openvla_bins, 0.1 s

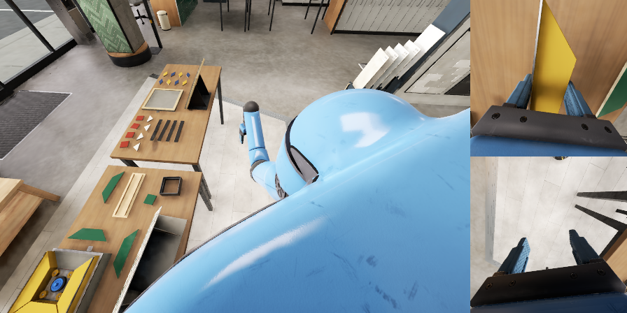R 77 -107 943, 0 55 84, -90 36 -23, 74. L -552 854 487, 0 55 84, 99 9 -6, 58. Base. Camera 942, 0 -54 -84

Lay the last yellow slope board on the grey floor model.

128 128 128 128 128 128 200 128 126 125 128 128 128 131 128 128 128
